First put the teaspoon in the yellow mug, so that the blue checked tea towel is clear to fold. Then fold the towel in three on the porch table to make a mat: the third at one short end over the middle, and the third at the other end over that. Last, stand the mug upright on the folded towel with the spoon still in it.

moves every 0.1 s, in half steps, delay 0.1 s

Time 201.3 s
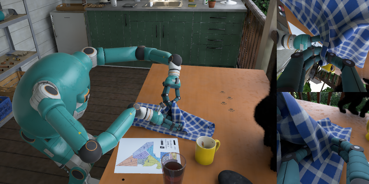C531 R537688491590544507515485402042t500470645i512529646m488529646e442667427 L532669509484574435586543528000t500507641i512490644m488493644e497635607

Rt500525491i500481494m500481494
Rt500517494i500486496m500486496
R497500501t500488505i500508503m500508503
Rt500484508i500510505m500510505
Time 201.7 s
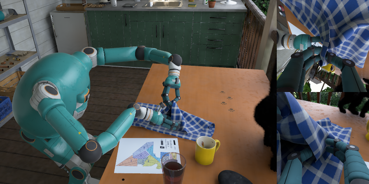C531 R537688491590544507515485402001t500493638i512512642m488511642e442667427 L532669510484574435586543528000t500507641i512490644m488493644e497635607

R497498501m500510504
Rt500496502
R499498502t500505498i500497499m500497499
R499500502t500504500i500497500m500497500
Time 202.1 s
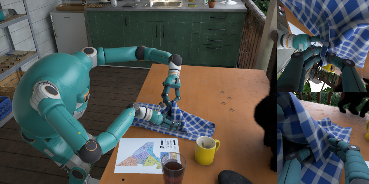C531 R537687491590544507515485402028t500477646i512522646m488522646e442667427 L532669510484574435586543528000t500507641i512490644m488493644e497635607

R496500503i500496500m500496500
Rt500505498i500496499m500496499
R497500501t500518492i500486495m500486495
Rt500504501i500496501m500497501
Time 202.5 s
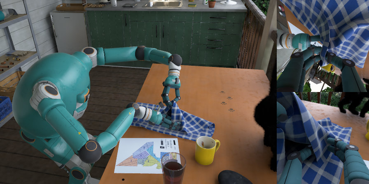C531 R536687492590544507515485402017t500483644i512517646m488517645e442667427 L532669510484574435586543528000t500507641i512490644m488493644e497635607

R499498502t500499503i500499502m500499502
R499498502t500496504i500501503m500501503
R496498503t500500501i500497501m500497501
Rt500508497i500493498m500494498
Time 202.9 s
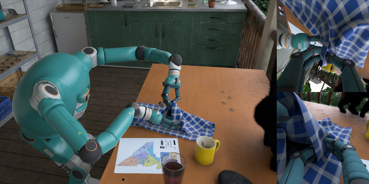C531 R536687492590544507515485402009t500487645i512513647m488514647e442667427 L532669510484574435586543528000t500507641i512490644m488493644e497635607

R497500501t500503500i500497500m500497500
Rt500503501i500495500m500495500
R499500502t500501502m500497501
R499498502t500503501i500495500m500496500
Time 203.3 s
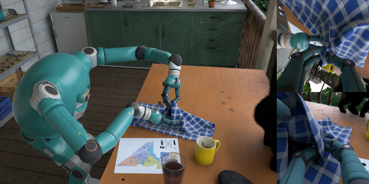C531 R535687492590544507515485402000t500491645i512508647m488509647e442667427 L532669510484574435586543528000t500507641i512490644m488493644e497635607

Rt500505500i500494500m500495500
Rt500506499i500493499m500494499
Rt500502499i500492499m500493499
Rt500507497i500493497m500495498
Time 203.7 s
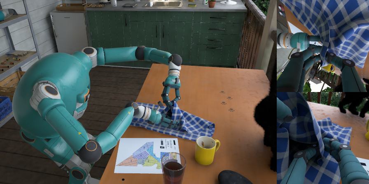C531 R535687493590544507515485402000t500491647i512508649m488507648e442667427 L532669509484574435586543528000t500507641i512490644m488493644e497635607

Rt500519490i500483492m500486493
Rt500530482i500476486m500478488
Rt500535477i500471483m500474485
hold
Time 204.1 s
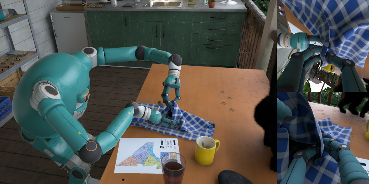C531 R535687493590544507515485402000t500491647i512507649m488505647e442667427 L532669510484574435586543528000t500507641i512490644m488493644e497635607

hold
Rt500531479
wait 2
R503494495495494502500 L500500500500498500500
R508486486490488506500 L500502500501498503500
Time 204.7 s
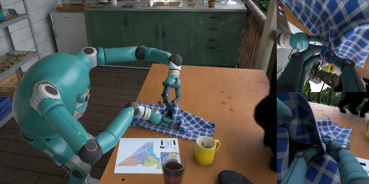C531 R535687493590544507515485402000t500494646i512506648m488504647e442666426 L532669509484574435586543528000t500507641i512490644m488493644e497635607

R515476476481480510500 L501504503502496505500
R520468472474470511500e506418469 L501506503501492507500
R524464472469464510500 L502506501502490508500
R525466475465462510500i500473484 L503506499502490508500
